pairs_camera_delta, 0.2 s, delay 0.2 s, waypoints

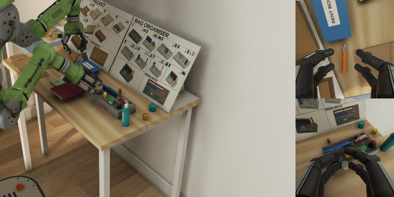R -207 -54 1525, 70 43 57, 32 53 -79, 0, tips 18 -5 146, 18 7 146, -18 14 147, -18 -13 146. L -366 -247 1872, -5 85 52, -90 18 -39, 45, tips 18 30 146, 18 -30 146, -18 -31 147, -18 30 147. Base. Camera 878, 6 -85 -53

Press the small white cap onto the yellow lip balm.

R: position x=+33 y=-9 z=+0 rotation rx=-1.2 ry=+13.8 rz=+8.4 thumb thumb_x=+0 thumb_y=+6 thumb_z=-3 index index_x=+0 index_y=-8 index_z=-3 middle middle_x=+0 middle_y=-11 middle_z=-5 ring ring_x=+0 ring_y=+11 ring_z=-4 | L: position x=+0 y=+0 z=+0 grip=+1 thumb thumb_x=+0 thumb_y=+0 thumb_z=+0 index index_x=+0 index_y=+0 index_z=+0 middle middle_x=+0 middle_y=+0 middle_z=+0 ring ring_x=+0 ring_y=+1 ring_z=+0 | base forward=+0 left=+0 turn_left=+0.0
